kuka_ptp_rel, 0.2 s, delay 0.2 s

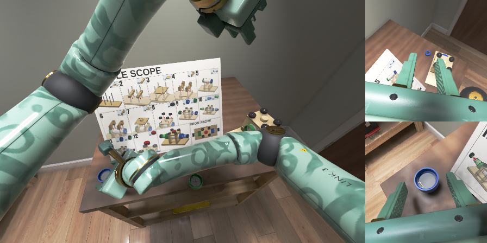R joints 82 -3 -97 105 50 -59 60, 365 240 801, 17 75 -64, 97 -23 0, 65. L joints 99 2 -46 97 91 -109 -121, 557 -105 1129, 52 -61 -60, -79 -60 -8, 31. Torso joints 191. Base. Head 3 48. Camera 214 4 1222, 67 3 -74, 5 -100 0

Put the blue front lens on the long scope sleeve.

R: PTP_REL {A1 -0.60, A2 -1.34, A3 -0.30, A4 -2.48, A5 -0.39, A6 1.15, A7 -0.97}
L: PTP_REL {A1 -0.01, A2 0.05, A3 0.02, A4 0.06, A5 0.03, A6 -0.01, A7 0.02}
